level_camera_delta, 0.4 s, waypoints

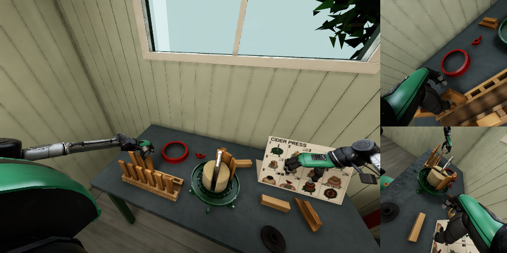R 466 498 324, 0 100 0, -86 0 51, 65, tips 15 6 124, 21 87 126, 4 87 126, -13 87 122, -27 89 109. L -249 585 516, 0 100 0, -35 0 -94, 36, tips 14 -21 124, 23 -72 125, 6 -72 126, -10 -40 66, -21 -39 59. Base. Camera 769, 0 58 81, 100 0 0

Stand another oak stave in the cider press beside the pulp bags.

R500500499500500500499t500500500m500500500r500501500l500500500 L500516500500500500499t500500500i500500500m500500500r500500500l500501499 B500500500
